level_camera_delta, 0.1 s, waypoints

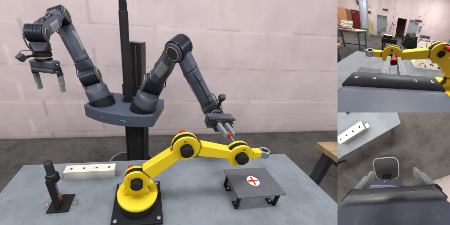R -515 284 758, 0 100 0, -97 0 23, 110. L 241 357 551, 11 2 -99, -99 -5 -11, 17. Base. Camera 593, 2 45 89, 100 -5 0

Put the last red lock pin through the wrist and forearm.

R499500500 L507498501498499500483 B500500500
